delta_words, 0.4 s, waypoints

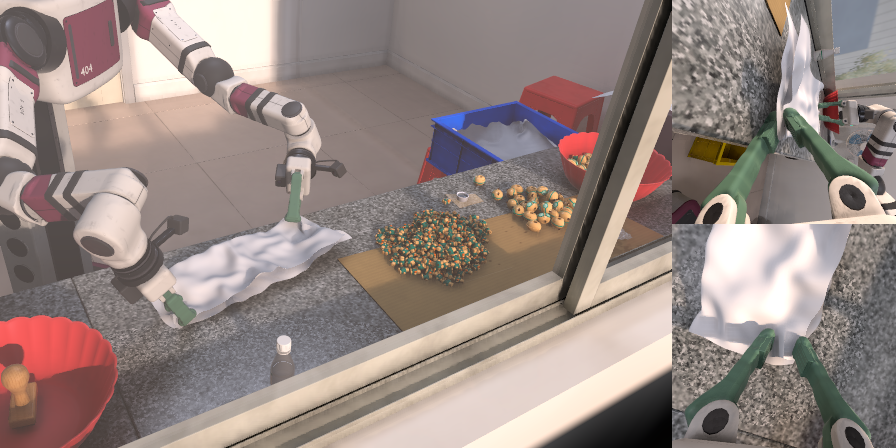R -195 664 730, 31 90 30, 67 2 -74, 25. L -32 665 998, -4 36 -93, -1 -93 -36, 1. Camera 1433, 4 56 83, 100 -8 0

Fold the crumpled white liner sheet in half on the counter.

R left 1 down 4 away 2 tipaway 1 close 3 L right 1 down 1 near 1 tipaway 0 close 1
